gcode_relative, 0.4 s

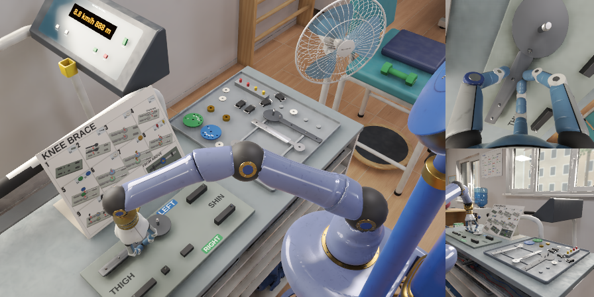R 527 373 37, 4 -16 -99, -100 5 -5, 20, tips 0 -28 147, 13 7 143, -7 8 144. Base. Camera -87 742 1138, 44 -53 -72, -76 -65 1

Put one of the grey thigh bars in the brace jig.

G91 G1 X-0.4 Y-0.1 Z-2.6 A0.0 B0.0 C0.0 S4.5
